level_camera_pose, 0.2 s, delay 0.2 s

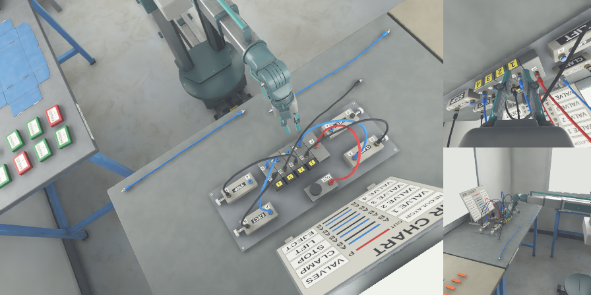R 56 973 388, 22 92 -32, 97 -21 8, 21. Base. Camera 1066, -18 93 32, 98 19 0
R514743347522592468597479508021 B500500500

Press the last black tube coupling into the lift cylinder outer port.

R527744361526597497595474485021
